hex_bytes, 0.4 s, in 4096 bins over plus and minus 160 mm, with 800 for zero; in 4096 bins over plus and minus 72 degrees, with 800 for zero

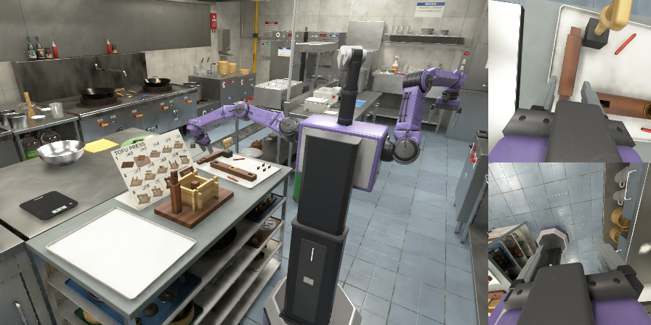R 989 427 1451, 0 100 0, 86 0 -52, 94. L -215 725 1765, 30 87 39, 80 0 -60, 50. Base. Camera 805, 1 42 91, 100 -2 0

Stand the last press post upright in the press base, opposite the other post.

8008008008008008000007FA7F78147FF802804777800800800
